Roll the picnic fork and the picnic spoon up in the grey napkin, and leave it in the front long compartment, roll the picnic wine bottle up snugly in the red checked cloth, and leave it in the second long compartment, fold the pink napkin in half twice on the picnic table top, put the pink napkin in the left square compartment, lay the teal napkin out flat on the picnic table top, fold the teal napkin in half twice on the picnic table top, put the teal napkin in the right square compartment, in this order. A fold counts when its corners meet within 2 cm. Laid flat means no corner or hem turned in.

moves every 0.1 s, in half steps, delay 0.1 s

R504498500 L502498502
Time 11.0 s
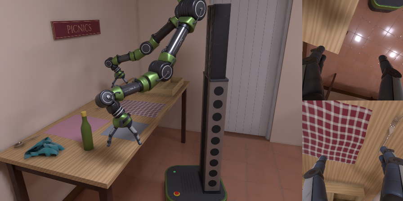C520 R431635724500600500400500503126t500425646i512574647m488574647e494550708 L465635493500600500600500497126t500575645i512426647m488426647e514560547

R502498498498498502500 L502498500498498502500
R498496492498494502500 L500496496496494502500
R494496484494490506500 L498494490492490506500
R490494476492486508500 L496492484490486508500
R486494468490480510500 L494492478486482510500
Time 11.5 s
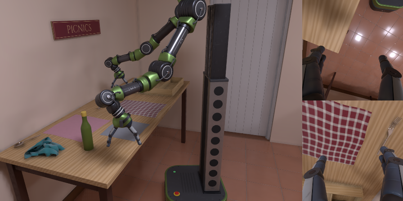C520 R430635722498600498400498499126t500425646i512574647m488574647e494550707 L465635492499600497600502500126t500575645i512426647m488426647e514561547

R482492462490476510500 L490488472484476512500
R477492454488470512500 L488486468482470514500
R473490446486464514500 L488484462480466516500
R473488440484460516500 L490482458478462518500
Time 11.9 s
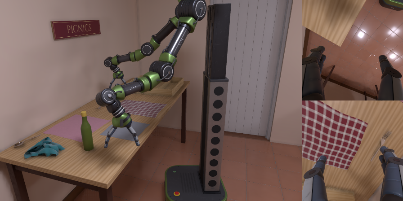C520 R426634716493599491401492485126t500425646i512574647m488574647e495552704 L463633487493599488599509514126t500575645i512426647m488426647e515561546

R473486436482458516500 L491480456476460518500
R477484434484458516500 L493480456476460518500
R479482434484458516500 L496478458478458518500
R483482434484458516500 L498476460480458518500
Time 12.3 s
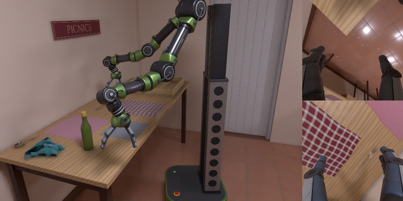C520 R421632704488597480409481463126t500425646i512574647m488574647e497554700 L460630479487595472591522534126t500575645i512426647m488426647e516561545

R485480436486456516500 L498474460480458520500
R489482436486456514500 L502472460480458520500
R491480438488456514500 L506472462482456518500
R493480440488456514500 L508472466484456518500
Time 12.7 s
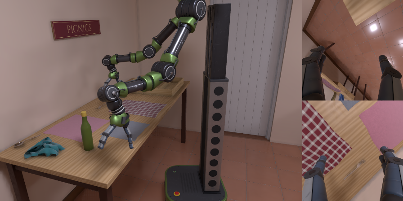C520 R418629693486594469423470444126t500425646i512574647m488574647e498556696 L460626471486590458577536552126t500575645i512426647m488426647e518562544

R497478440488456514500 L510470468484456518500
R499478440488454514500 L510470470486456518500
R501478444490454514500 L512470470486454518500
R503478444490454514500 L514472470486454518500
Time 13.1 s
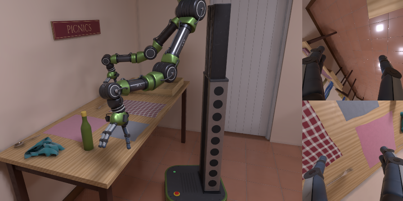C520 R417625683488591459442460429126t500425646i512574647m488574647e501558693 L461622465489584448558548566126t500575645i512426647m488426647e519562544

R503478446492454512500 L516472472488454518500
R505476446492454512500 L518472476490454518500
R509476446494454512500 L518470478490454520500
R511476448494454514500 L520470480490454520500
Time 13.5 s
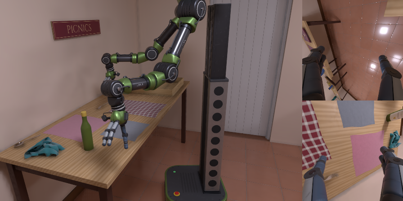C520 R418622673493588453466454418126t500425646i512574647m488574647e502559690 L463617460496580440533558575126t500575645i512426647m488426647e521562543

R513478448494452514500 L520472480492454518500
R515478450496452512500 L520474482494454518500
R517478450496452512500 L520474486494454518500
R517478454498454512500 L520476488496452520500
